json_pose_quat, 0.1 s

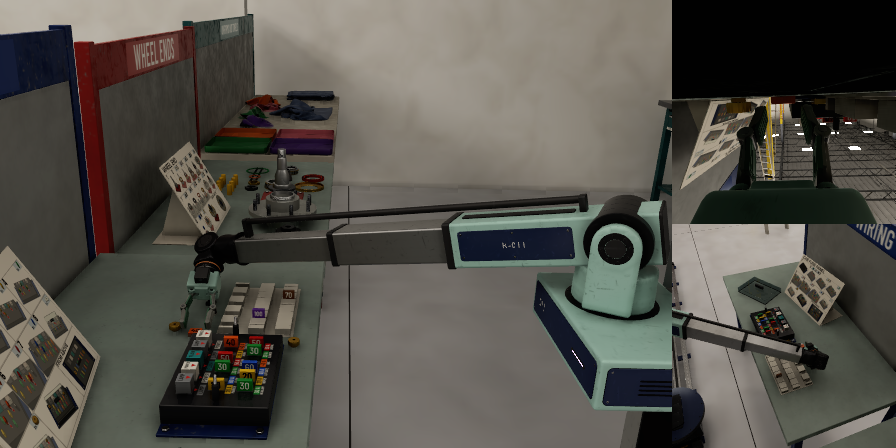R 879 -250 878, 1 91 -42, -100 1 0, 44. Base. Camera 556 1092 1578, 0 -95 -32, -100 -1 2
{"arm": {"position": [0.879, -0.250, 0.878], "rotation": [0.382, -0.592, 0.601, 0.378], "gripper": 0.044}, "base": [0.000, 0.000, 0.000]}

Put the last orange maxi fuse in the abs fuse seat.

{"arm": {"position": [0.879, -0.250, 0.868], "rotation": [0.382, -0.592, 0.601, 0.377]}}
